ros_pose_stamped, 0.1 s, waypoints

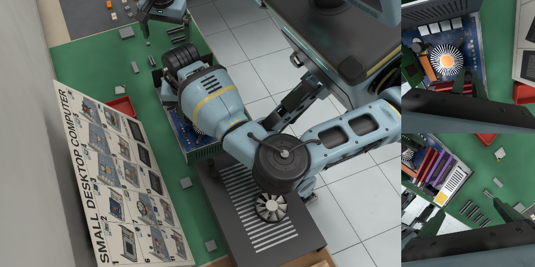R 401 -278 957, 0 0 -100, 70 -71 0, 110. L 451 -85 856, 0 0 -100, 85 -53 0, 17. Base. Camera 668 399 1641, -24 -45 -86, -87 50 -2
right_pose: {position: {x: 0.4009, y: -0.2779, z: 0.9566}, orientation: {x: -0.925, y: -0.380, z: -0.001, w: 0.001}}
right_gripper: {position: 0.1100}
left_pose: {position: {x: 0.4513, y: -0.0852, z: 0.8559}, orientation: {x: 0.875, y: 0.484, z: 0.000, w: 0.000}}
left_gripper: {position: 0.0168}
base: {forward: 0.0000, left: 0.0000, turn_left: 0.000}

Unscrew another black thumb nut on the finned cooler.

right_pose: {position: {x: 0.4013, y: -0.2786, z: 0.9565}, orientation: {x: -0.923, y: -0.384, z: -0.001, w: 0.001}}
left_pose: {position: {x: 0.4507, y: -0.0874, z: 0.8569}, orientation: {x: 0.642, y: 0.766, z: 0.000, w: 0.000}}
left_gripper: {position: 0.0135}
base: {forward: -0.0003, left: -0.0003, turn_left: 0.000}
